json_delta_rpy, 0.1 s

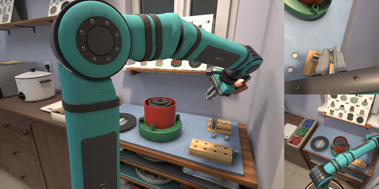R 659 -57 205, 25 57 -78, 55 57 60, 11. Camera -87 -268 449, 73 61 -31, 63 -78 -3

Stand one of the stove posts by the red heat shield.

{"arm": {"position": {"x": -7.5, "y": 13.4, "z": 11.5}, "rotation": {"roll": 2.6, "pitch": 6.2, "yaw": -2.6}, "grip": 0.00}}
